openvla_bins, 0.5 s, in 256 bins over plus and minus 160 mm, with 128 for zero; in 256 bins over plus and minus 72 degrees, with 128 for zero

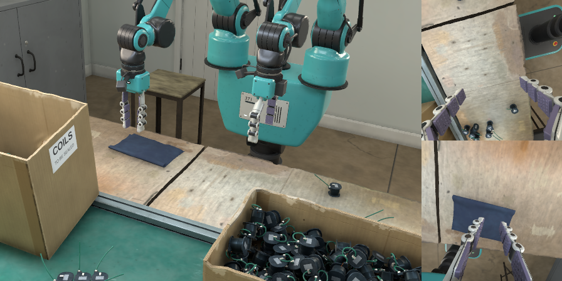R -227 -51 1443, -6 89 46, -89 -26 38, 37. L 133 -22 1292, -6 89 46, 43 -39 82, 116. Camera 1480, 6 -89 -45

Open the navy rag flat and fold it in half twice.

192 149 105 128 128 128 82 128 128 128 128 128 128 254
